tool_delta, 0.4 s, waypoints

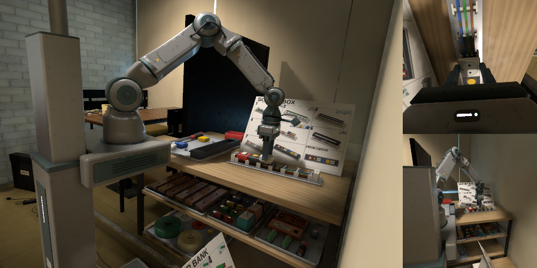R 267 265 846, 0 100 0, -54 0 -84, 48. Base. Camera 323, 1 22 97, 100 -5 0

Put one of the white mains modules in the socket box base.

R500500510500500500490 B500500500
